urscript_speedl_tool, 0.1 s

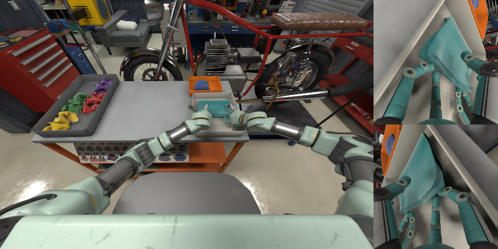R 251 580 513, -24 66 71, 21 75 -63, 42, tips 0 -63 146, 11 6 147, -11 6 147. L 110 578 511, 22 66 72, 20 -75 63, 42, tips 0 64 147, 10 -6 147, -11 -6 147. Base. Head 0 52. Camera 1488, 0 79 61, 100 0 0

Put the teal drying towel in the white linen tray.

speedl(in_tool([-0.013, 0.043, -0.033, -0.29, -0.01, 0.01]), a=5) # right
rq_move(180) # right
set_thumb([0.000, 0.000, 0.000]) # right
set_index([0.000, 0.000, 0.000]) # right
set_middle([0.000, 0.000, 0.000]) # right
speedl(in_tool([-0.024, -0.028, -0.044, 0.31, -0.03, -0.03]), a=5) # left
rq_move(180) # left
set_thumb([0.000, 0.000, 0.000]) # left
set_index([0.000, 0.000, 0.000]) # left
set_middle([0.000, 0.000, 0.000]) # left
set_base([0.000, 0.000, 0.00])
set_head([0.00, 0.00])
